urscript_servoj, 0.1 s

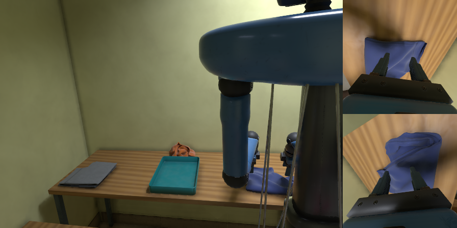R joints -23 -6 110 -8 -84 -64, 455 -91 110, 37 1 -93, -93 7 -37, 55. L joints -19 -5 109 -4 -83 -75, 468 99 112, 37 -6 -93, 93 -5 37, 55. Torso joints 758. Base. Camera -698 281 746, 94 21 -25, 20 -98 -7
servoj([-0.3989, -0.1002, 1.9141, -0.1374, -1.4626, -1.1109]) # right
rq_move(106) # right
servoj([-0.3267, -0.0823, 1.9014, -0.0637, -1.4458, -1.3070]) # left
rq_move(105) # left
set_torso([0.758])
set_base([0.000, 0.000, 0.0000])

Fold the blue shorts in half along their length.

servoj([-0.4236, -0.2010, 2.0212, -0.1476, -1.4865, -1.0719]) # right
servoj([-0.3559, -0.1690, 1.9975, -0.0629, -1.4673, -1.2955]) # left
